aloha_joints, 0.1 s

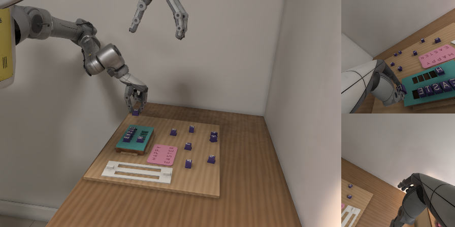R joints 103 40 -56 83 -108 98 -118, 630 6 1321, 0 0 -100, 100 0 0, 104, tips 9 -10 133, 25 112 135, 7 113 135, -11 113 131. L joints -1 82 -29 144 23 -78 90, 443 410 956, 0 0 -100, -91 -42 0, 7, tips 16 -34 134, 17 -65 136, 7 -49 67, -11 -47 60. Torso joints 778. Base. Camera 901 -885 1431, -22 92 -33, 96 27 9
[-0.017, 1.423, -0.503, 2.511, 0.398, -1.363, 1.576, 0.06, 0.016, -0.034, 0.134, 0.017, -0.065, 0.136, 0.007, -0.049, 0.067, -0.011, -0.047, 0.060, 1.804, 0.694, -0.984, 1.455, -1.886, 1.712, -2.060, 1.00, 0.009, -0.010, 0.133, 0.025, 0.112, 0.135, 0.007, 0.113, 0.135, -0.011, 0.113, 0.131, 0.778, 0.000, 0.000, 0.000]

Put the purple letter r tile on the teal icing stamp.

[-0.030, 1.444, -0.509, 2.498, 0.395, -1.239, 1.468, 0.00, 0.017, -0.045, 0.130, 0.019, -0.054, 0.132, 0.007, -0.049, 0.067, -0.011, -0.047, 0.060, 1.804, 0.694, -0.984, 1.454, -1.886, 1.712, -2.060, 1.00, 0.009, -0.010, 0.133, 0.025, 0.112, 0.135, 0.007, 0.113, 0.135, -0.011, 0.113, 0.131, 0.778, 0.000, 0.000, 0.000]
